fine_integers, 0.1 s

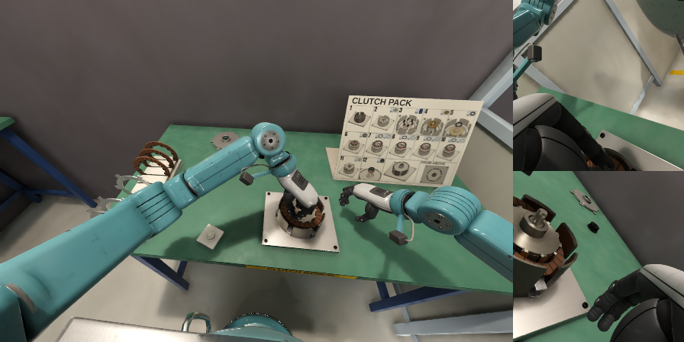R 445 -246 67, 10 6 -99, 85 52 12, 40, tips 15 19 124, 23 74 125, 7 74 125. L 387 -72 111, -5 0 -100, 43 90 -3, 0, tips 15 -39 124, 17 -51 125, 6 -44 68. Base. Camera 135 8 546, 67 7 -74, 10 -100 0
44498,-24617,6748,15073,26837,1527,4032,1505,1912,12420,2334,7443,12523,654,7445,12506,38725,-7242,11054,-6769,-30182,240,0,1482,-3944,12419,1730,-5102,12543,642,-4369,6824,0,0,0

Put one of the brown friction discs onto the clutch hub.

44500,-24616,6747,15073,26838,1528,4014,1517,1907,12422,2334,7462,12524,651,7477,12511,38806,-7331,9852,-7789,-30359,6,0,1487,-4265,12317,1736,-4896,12448,640,-4429,6850,4,10,-2
